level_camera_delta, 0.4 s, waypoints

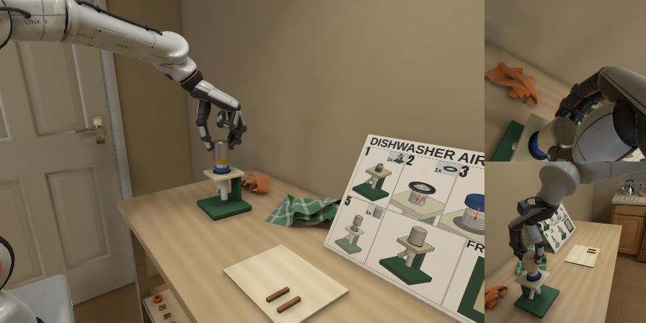R -70 203 875, 0 100 0, 92 0 40, 41, tips 21 35 176, 34 98 178, 8 97 178, -14 60 79, -31 59 72. Camera 418, -1 29 96, 100 2 0

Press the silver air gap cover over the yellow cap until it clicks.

R500508500499501500485t502533490i497482495m500484494r500500500l501500500
